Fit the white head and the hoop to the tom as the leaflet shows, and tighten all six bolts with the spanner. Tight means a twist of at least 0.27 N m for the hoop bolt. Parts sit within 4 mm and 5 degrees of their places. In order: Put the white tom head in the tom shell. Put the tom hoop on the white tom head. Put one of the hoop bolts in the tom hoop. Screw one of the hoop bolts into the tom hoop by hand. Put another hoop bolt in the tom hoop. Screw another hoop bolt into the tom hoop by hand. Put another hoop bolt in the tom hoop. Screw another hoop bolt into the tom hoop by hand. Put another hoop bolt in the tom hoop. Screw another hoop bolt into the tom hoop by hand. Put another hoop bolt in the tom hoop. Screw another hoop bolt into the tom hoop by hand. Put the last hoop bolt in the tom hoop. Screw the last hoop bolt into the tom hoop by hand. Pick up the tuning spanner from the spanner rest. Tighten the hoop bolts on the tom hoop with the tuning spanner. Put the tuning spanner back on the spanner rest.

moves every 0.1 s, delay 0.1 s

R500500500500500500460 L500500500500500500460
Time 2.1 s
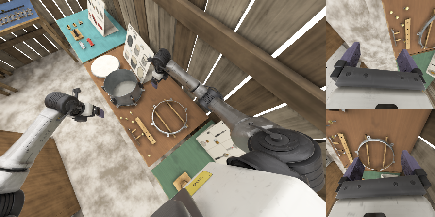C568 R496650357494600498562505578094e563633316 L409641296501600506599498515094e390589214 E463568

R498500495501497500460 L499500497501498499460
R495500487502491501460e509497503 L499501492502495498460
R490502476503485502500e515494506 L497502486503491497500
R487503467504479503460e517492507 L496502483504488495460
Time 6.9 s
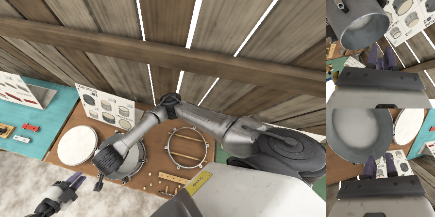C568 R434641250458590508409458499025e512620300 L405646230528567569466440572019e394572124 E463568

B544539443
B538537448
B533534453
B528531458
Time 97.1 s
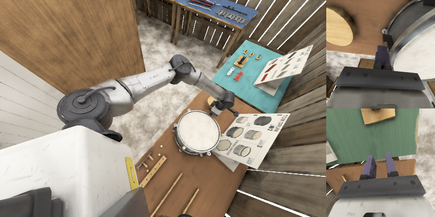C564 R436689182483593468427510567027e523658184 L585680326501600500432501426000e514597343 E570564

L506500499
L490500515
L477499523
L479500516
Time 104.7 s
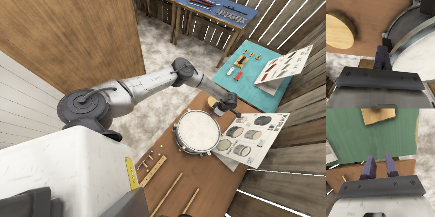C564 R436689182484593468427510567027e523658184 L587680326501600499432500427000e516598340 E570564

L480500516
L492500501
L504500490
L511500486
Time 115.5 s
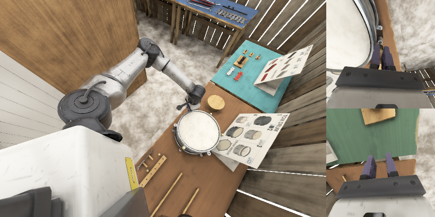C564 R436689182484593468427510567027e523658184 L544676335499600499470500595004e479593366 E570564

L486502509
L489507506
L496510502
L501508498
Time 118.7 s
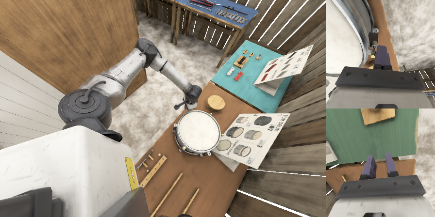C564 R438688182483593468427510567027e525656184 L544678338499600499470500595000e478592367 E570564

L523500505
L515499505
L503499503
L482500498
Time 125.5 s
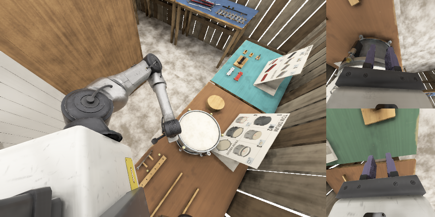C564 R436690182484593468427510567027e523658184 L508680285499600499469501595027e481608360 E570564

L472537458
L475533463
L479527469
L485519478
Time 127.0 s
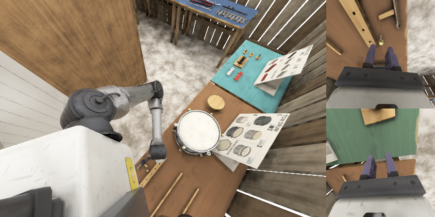C564 R436690182483593468427510567027e523658184 L493700262499600499468501595027e484633341 E570564

hold
L500505500500506500500
L500510500500512500500
L500513500500515500500
L499514500500515500500
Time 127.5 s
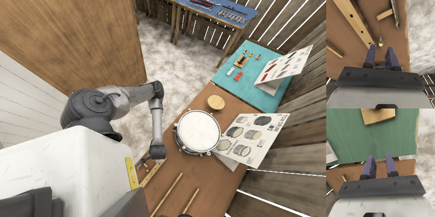C564 R436690182483593468427510567027e523658184 L493702262499600499476501597027e485633340 E570564

L499513500500512500500
L500511501500507500500
L501509501500503500500
L500508500
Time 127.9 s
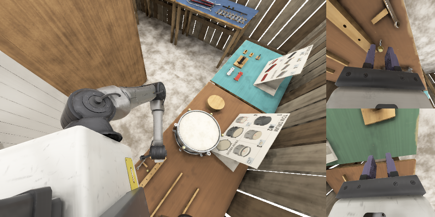C564 R436690182484593468427510567027e523658184 L493708262499600500494500600027e488633339 E570564

L500505499
L500502500
hold
L499500500500500500473
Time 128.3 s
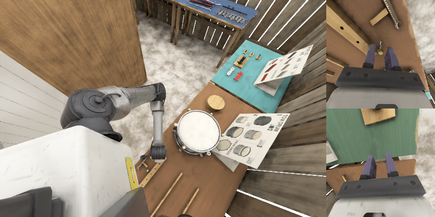C564 R436690182483593468427510567027e523658184 L493710262499600499494500600027e488634338 E570564

hold
L500500500
hold
hold
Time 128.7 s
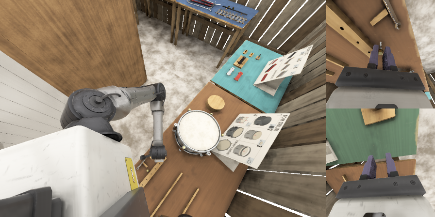C564 R436690182483593468427510567027e523658184 L493710262499600499494501600010e488634338 E570564

hold
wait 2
L500491500
L500482500
L500476500
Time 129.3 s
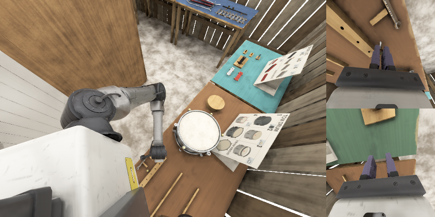C564 R436690182483593468427510567027e523658184 L493709262499600499494501600008e488633338 E570564

L501474500500499501500
L506469500500494502500
L514466499501488503500
L526466497502478506500
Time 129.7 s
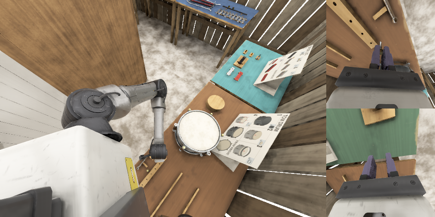C564 R436690182483593468427510567027e523658184 L494697262498600499491501600008e490630341 E570564

L537467494503468508500
L545466494504460510500
L547465494504457510500
L548466494504456508500
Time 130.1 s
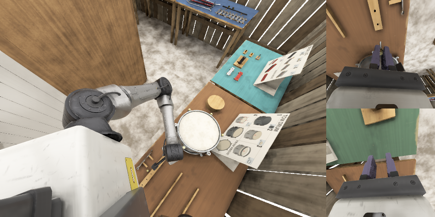C564 R436690182484593468427510567027e523658184 L508682261486599500449493585008e496627339 E570564

L548469494504455507500
L547473495505455506500
L547476496505455504500
L546479497506455503500
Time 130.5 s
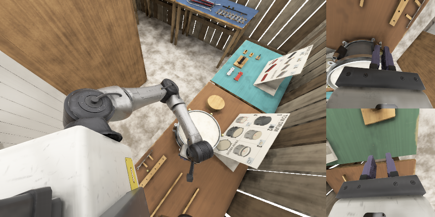C564 R436690182484593468427510567027e523658184 L529668258477597493408480534008e504625334 E570564

L544482498506454502500
L542486498507454501500
L539489500507455500500
L535492501507455499500
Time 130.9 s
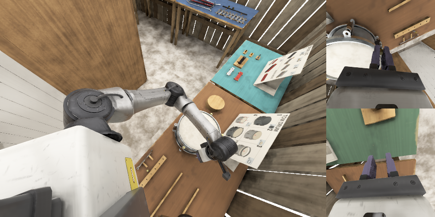C564 R436690182484593468427510567027e523658184 L548660257480597487409477466008e511624328 E570564

L530495502508455499500
L524500503508455498500
L518504505509455497500
L512509507509455497500
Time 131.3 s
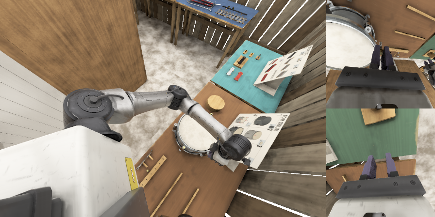C564 R436690182484593468427510567027e523658184 L562658258490599488451484414008e514624324 E570564

L508512507509457496500
L505515506508463497500
L503516505506471497500e496508496
L502516504504482498500e499500502
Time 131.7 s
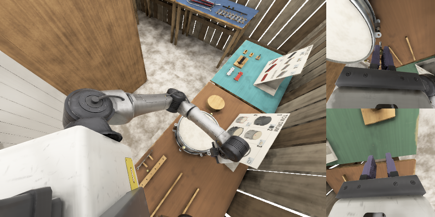C564 R436690182483593468427510567027e523658184 L566663260499600497512498401008e512628321 E570564

L501515503e500498503
L500509501500498500500
hold
hold
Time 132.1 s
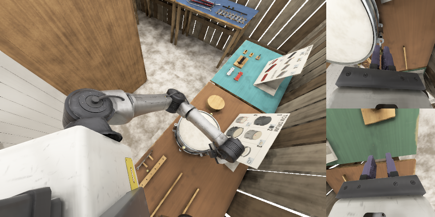C564 R436689182484593468427510567027e523658184 L566668261501600501528501404008e511628322 E570564

hold
L501500500
L502502500
L502503499
L500504499
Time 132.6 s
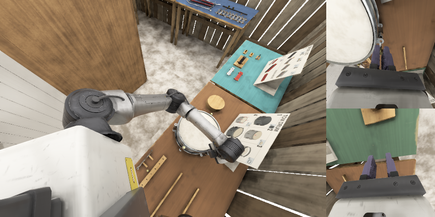C564 R436689182483593468427510567027e523658184 L567669261501600501528501404008e512628321 E570564

L500504500
L500504501
L500504501
L500505500
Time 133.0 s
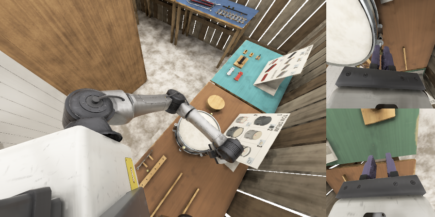C564 R436689182483593468427510567027e523658184 L567671261501600501528500404008e511629321 E570564

L500505500
L500505500
L500505500
L499505500
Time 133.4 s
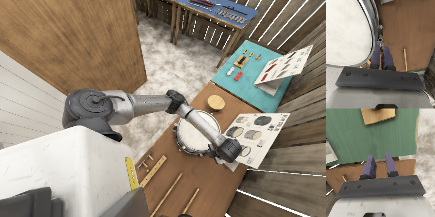C564 R436689182483593468427510567027e523658184 L567673261501600501528501404008e511629321 E570564

L499505500
L500505500
L500505500
L500505499
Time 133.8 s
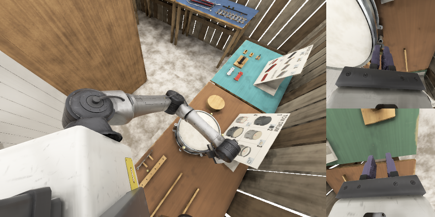C564 R436689182483593468427510567027e523658184 L567675261501600501528501404008e510630321 E570564

L500504500500500500515
L500501500500500500509
L500500500
hold
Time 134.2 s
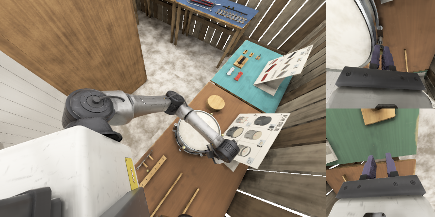C564 R436689182483593468427510567027e523658184 L567676261501600501528501404014e510631320 E570564

hold
hold
hold
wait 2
L502499498500500500482
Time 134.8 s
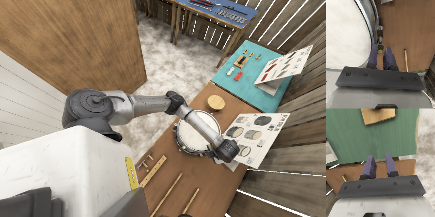C564 R436689182483593468427510567027e523658184 L567676261501600501528501404017e510631320 E570564

L505498495
L511499491
L514502490
L510507493
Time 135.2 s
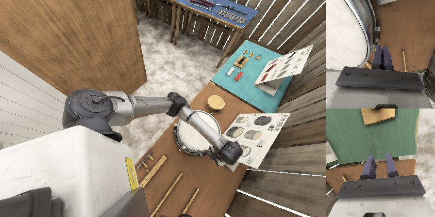C564 R436689182484593468427510567027e523658184 L570676258501600501528501404000e512630318 E570564

L503510498
L499508503
L497504505
L490501501
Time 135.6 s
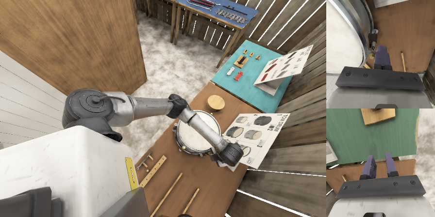C564 R436689182483593468427510567027e523658184 L571679258501600501528501404000e513631315 E570564

L482500497
L477500495
L478500495
L486500495
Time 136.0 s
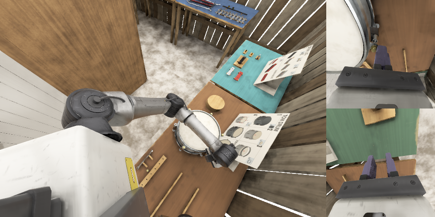C564 R436689182483593468427510567027e523658184 L564679256502600501528500404000e510632317 E570564

L498501496
L519500501
L533500508
L524500510
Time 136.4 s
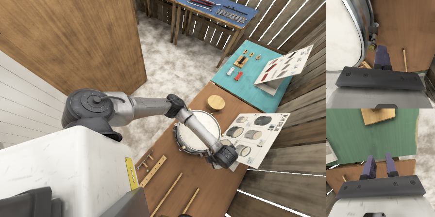C564 R436689182483593468427510567027e523658184 L567680256501600501528501404000e511633316 E570564

L506500507
L490500502
L484500497
L486500498
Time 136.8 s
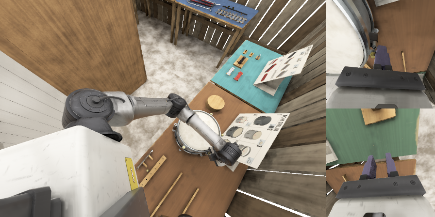C564 R436689182484593468427510567027e523658184 L569680258501600501528500404000e512631316 E570564

hold
hold
hold
L489500499
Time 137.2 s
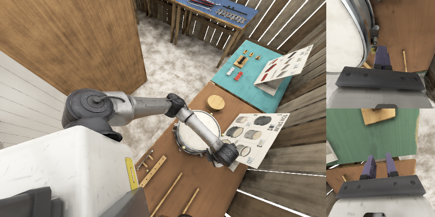C564 R436689182484593468427510567027e523658184 L567680257501600501528500404000e511632317 E570564

L482500497
L485501495
L497501496
L517500501
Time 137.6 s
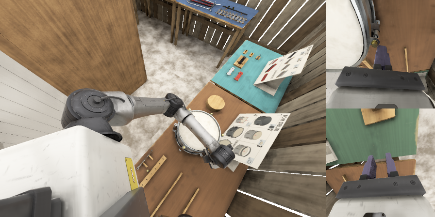C564 R436689182483593468427510567027e523658184 L562680256501600501528500404000e509633318 E570564

L532499508
L524499510
L506500507
L490501502
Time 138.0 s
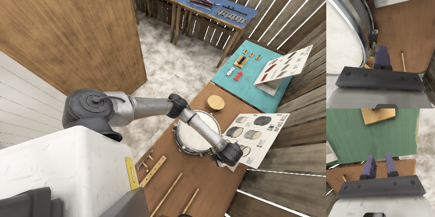C564 R436689182484593468427510567027e523658184 L571680258501600501528501404000e513631315 E570564

L482500497
L476500496
L477500495
L485501495
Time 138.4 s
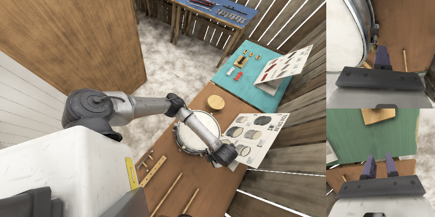C564 R436689182483593468427510567027e523658184 L565680256502600500528500404000e510632318 E570564

L497501496
L518500501
L532499508
L524499510
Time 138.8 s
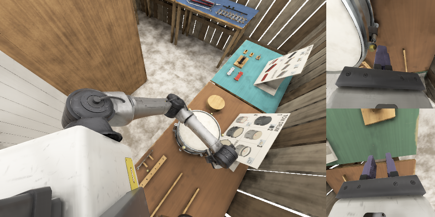C564 R436689182483593468427510567027e523658184 L567680256501600501528501404000e511632317 E570564

L506500507
L490501502
L481500497
L476500496
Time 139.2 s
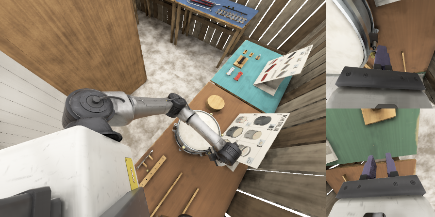C564 R436689182484593468427510567027e523658184 L569680258501600500528500404000e512631317 E570564

L477500496
L486500495
L497500496
L517500501
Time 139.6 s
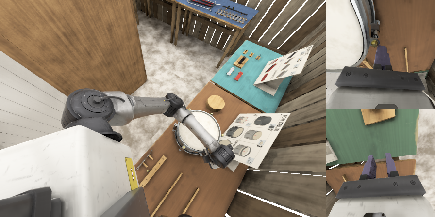C564 R436689182483593468427510567027e523658184 L562680256501600501528500404000e509633318 E570564

L531499508
L523499510
L506500507
L490501502
